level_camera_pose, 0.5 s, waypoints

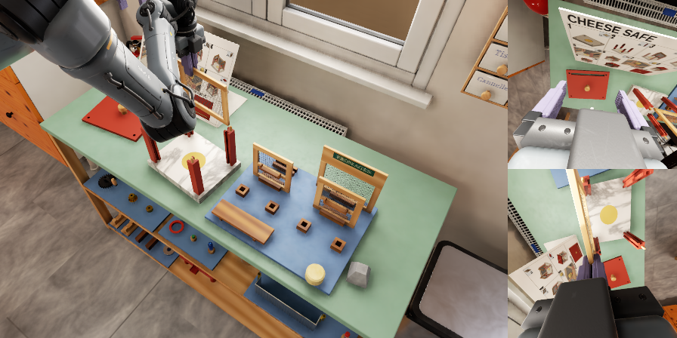R -180 655 876, 0 100 1, -64 1 -77, 7. L -393 637 1172, 0 100 0, 84 0 -55, 94. Base. Camera 978, 0 79 62, 100 0 0
R455664469500600501436501423007 L402659543500600500584500445094 B500500500

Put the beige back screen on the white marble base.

R454664467500600500435500424000
